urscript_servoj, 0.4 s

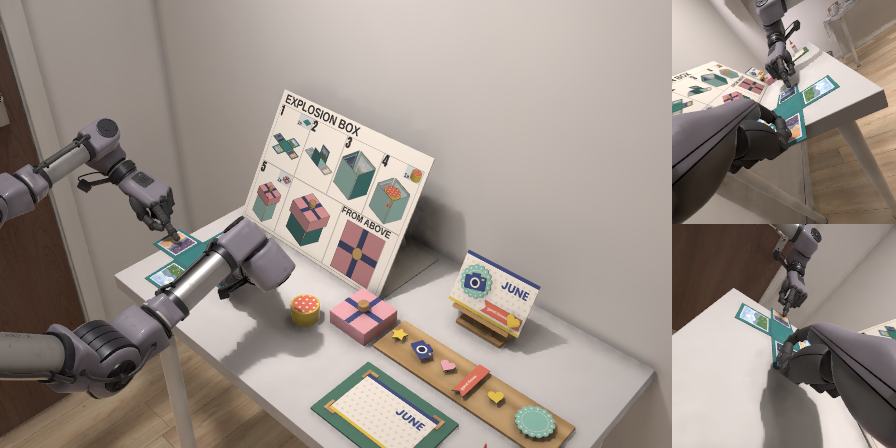R joints 39 -9 64 41 -84 -68, 621 -32 9, 7 25 -97, 25 93 26, 0, tips 33 78 94, 26 110 121, 5 40 64, -11 37 58, -27 36 54. L joints 46 13 50 60 -89 -81, 634 238 8, 7 -25 -97, -24 93 -26, 0, tips 33 -78 95, 26 -106 124, 5 -40 64, -11 -37 59, -27 -36 55. Torso joints 558. Base. Camera -21 -960 974, 57 57 -59, 70 -72 -1
servoj([0.6745, -0.1600, 1.1217, 0.7215, -1.4580, -1.1795]) # right
rq_move(255) # right
set_thumb([0.033, 0.078, 0.094]) # right
set_index([0.026, 0.110, 0.121]) # right
set_middle([0.005, 0.040, 0.064]) # right
set_ring([-0.011, 0.037, 0.058]) # right
set_little([-0.027, 0.036, 0.054]) # right
servoj([0.8062, 0.2238, 0.8762, 1.0551, -1.5578, -1.4057]) # left
rq_move(255) # left
set_thumb([0.033, -0.078, 0.095]) # left
set_index([0.026, -0.106, 0.124]) # left
set_middle([0.005, -0.040, 0.064]) # left
set_ring([-0.011, -0.037, 0.059]) # left
set_little([-0.027, -0.036, 0.055]) # left
set_torso([0.558])
set_base([0.000, 0.000, 0.0000])

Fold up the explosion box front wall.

servoj([0.6742, -0.1577, 1.0765, 0.7276, -1.4245, -1.2110]) # right
set_thumb([0.033, 0.078, 0.095]) # right
set_ring([-0.011, 0.037, 0.059]) # right
set_little([-0.027, 0.036, 0.055]) # right
servoj([0.8241, 0.2187, 0.7979, 1.0495, -1.5266, -1.4582]) # left
set_index([0.026, -0.110, 0.121]) # left
set_middle([0.005, -0.040, 0.065]) # left
